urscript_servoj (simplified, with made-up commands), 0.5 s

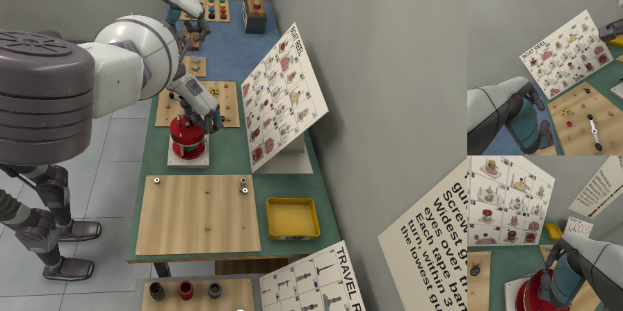R joints 93 20 -113 101 50 -91 131, 644 -11 106, 0 0 -100, 75 -67 0, 7, tips 24 38 133, 26 78 135, 9 54 89. L joints 60 68 -65 121 42 -64 58, 606 304 189, 0 -1 -100, -100 0 0, 13, tips 24 -35 134, 26 -81 135, 9 -54 93. Torso joints 559. Base. Camera 643 -603 728, 11 62 -78, 99 -7 8
right: servoj([1.6278, 0.3532, -1.9655, 1.7643, 0.8772, -1.5899, 2.2951])
right: rq_move(240)
right: set_thumb([0.024, 0.038, 0.133])
right: set_index([0.026, 0.078, 0.135])
right: set_middle([0.009, 0.054, 0.089])
left: servoj([1.0397, 1.1886, -1.1302, 2.1109, 0.7265, -1.1237, 1.0099])
left: rq_move(227)
left: set_thumb([0.024, -0.035, 0.134])
left: set_index([0.026, -0.081, 0.135])
left: set_middle([0.009, -0.054, 0.093])
set_torso([0.559])
set_base([0.000, 0.000, 0.0000])

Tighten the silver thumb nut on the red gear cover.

right: servoj([1.6393, 0.3591, -1.9774, 1.7750, 0.8727, -1.5672, 2.2894])
right: rq_move(253)
right: set_thumb([0.024, 0.043, 0.133])
right: set_index([0.026, 0.074, 0.135])
right: set_middle([0.009, 0.055, 0.093])
left: servoj([1.0409, 1.1878, -1.1300, 2.1120, 0.7258, -1.1267, 1.0102])
left: rq_move(226)
left: set_thumb([0.024, -0.034, 0.133])
left: set_index([0.026, -0.082, 0.135])
left: set_middle([0.009, -0.054, 0.092])
set_base([0.000, 0.000, 0.0002])
